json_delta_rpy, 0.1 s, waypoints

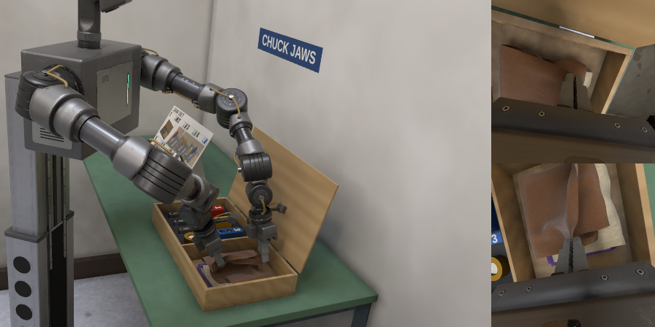R 503 -50 82, 32 32 -89, 61 -79 -7, 3. L 625 15 86, 21 -3 -98, 61 -78 16, 2. Base. Camera 780 -1303 880, -17 92 -35, 97 23 12

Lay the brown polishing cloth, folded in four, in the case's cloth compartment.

{"right": {"position": {"x": -0.3, "y": -0.8, "z": -0.1}, "rotation": {"roll": -0.1, "pitch": 0.0, "yaw": 0.1}, "grip": 0.00}, "left": {"position": {"x": 0.7, "y": -0.2, "z": -0.6}, "rotation": {"roll": -0.4, "pitch": -0.1, "yaw": -0.4}, "grip": 0.00}}
